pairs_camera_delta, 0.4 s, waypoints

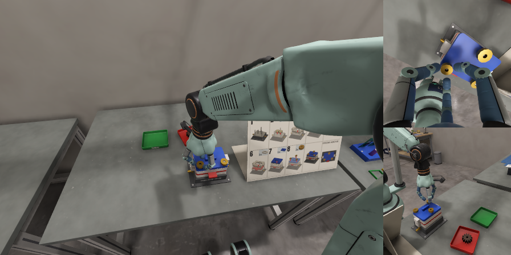R 31 122 558, 0 71 70, 98 -13 13, 31, tips 0 -24 146, 20 12 146, -21 11 147. Base. Camera 619, 0 -71 -70

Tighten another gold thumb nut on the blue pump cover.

position x=+0 y=+0 z=+0 rotation rx=+0.1 ry=-38.5 rz=-38.0 grip=+3 thumb thumb_x=+0 thumb_y=-2 thumb_z=+0 index index_x=+1 index_y=+1 index_z=+0 middle middle_x=+0 middle_y=+1 middle_z=+0
